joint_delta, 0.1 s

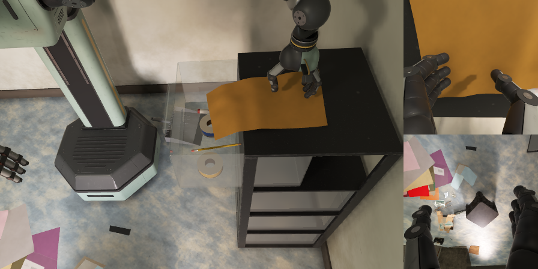R joints 121 -8 -116 71 -71 39 78, 554 77 938, 0 0 -100, 0 100 0, 126, tips 0 -75 145, 23 74 147, 0 74 147, -23 74 147. L joints -37 129 -65 55 38 63 -131, 306 830 924, -1 -2 -100, -3 -100 2, 65, tips 0 42 145, 23 -42 147, 0 -41 146, -23 -41 147. Torso joints 609. Camera 896 646 1560, -57 -7 -82, -2 100 -8

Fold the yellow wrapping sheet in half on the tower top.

R500499500500500500500500 L504566468614507437522500t500501500i500500500m500500500r500500501
